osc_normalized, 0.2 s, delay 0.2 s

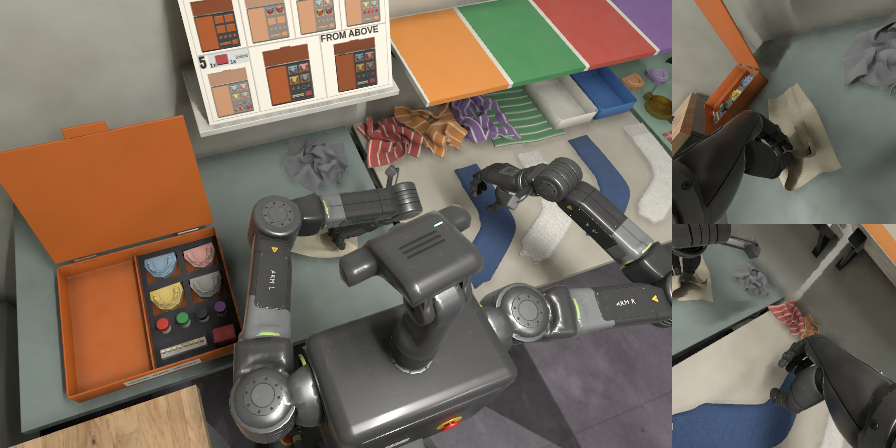R 345 -407 962, 0 1 -100, 97 25 0, 35, tips 15 22 124, 21 72 125, 4 72 125, -13 72 122, -28 74 109. L 412 -80 851, 2 5 -100, -37 -93 -5, 0, tips 16 -42 123, 21 -55 125, 4 -55 124, -12 -51 122, -27 -53 109. Base. Camera -114 215 1901, 46 -23 -86, -34 -94 7

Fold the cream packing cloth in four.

[0.000, 0.000, 0.000, 0.000, 0.000, 0.000, 0.27, 0.000, 0.000, 0.000, 0.000, 0.000, 0.000, 0.000, 0.000, 0.000, 0.000, 0.000, 0.000, 0.000, 0.000, 0.000, -0.012, -0.034, -0.049, 0.000, 0.000, 0.000, 0.99, 0.000, 0.000, 0.000, 0.000, 0.000, 0.000, 0.000, 0.000, 0.000, 0.000, 0.000, 0.000, 0.000, 0.000, 0.000, 0.000, 0.000, 0.000]
